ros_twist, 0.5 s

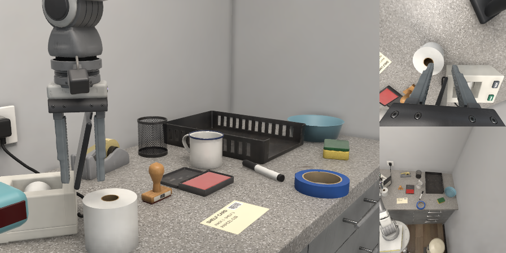R 567 184 123, 3 -2 -100, 66 75 0, 40. Camera 58 560 333, 61 -76 -22, -78 -63 0

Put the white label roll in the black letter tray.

twist: {linear: {x: -0.059, y: -0.086, z: -0.029}, angular: {x: 0.03, y: 0.04, z: -0.03}}
gripper: {position: 0.040}
